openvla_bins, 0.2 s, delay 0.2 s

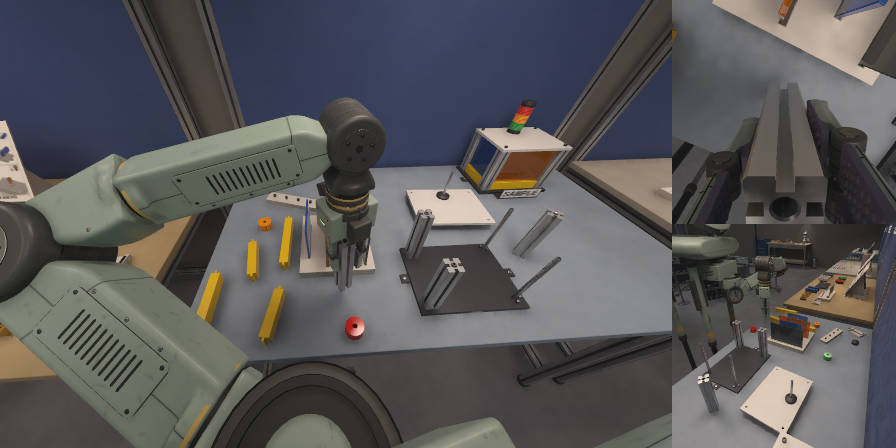R 16 69 441, 0 71 70, 87 -34 35, 30. Base. Camera 500, 0 -71 -70

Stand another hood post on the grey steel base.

164 112 126 129 136 134 42 128 128 128
